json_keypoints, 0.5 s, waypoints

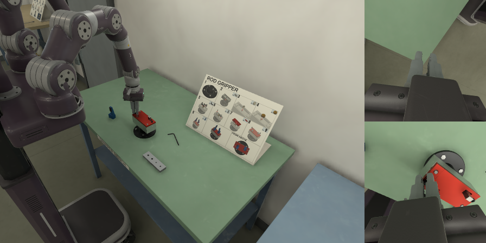R 415 -22 906, -1 -1 -100, 74 -67 -1, 8. L 310 340 1080, 0 -1 -100, -93 -36 1, 13. Base. Camera -69 -892 1602, 54 57 -62, 74 -67 3
{"right": {"points": [416.3, -21.3, 1025.9, 404.1, -12.9, 906.0, 424.9, -31.7, 905.8]}, "left": {"points": [310.0, 341.7, 1199.8, 294.1, 334.5, 1079.9, 325.3, 346.4, 1079.7]}, "base": [0.0, 0.0, 0.000]}

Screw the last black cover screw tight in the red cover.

{"right": {"points": [418.1, -23.8, 1026.1, 412.5, -15.4, 906.1, 422.5, -33.0, 906.1]}, "left": {"points": [310.0, 341.9, 1199.7, 294.1, 334.7, 1079.8, 325.3, 346.6, 1079.6]}}
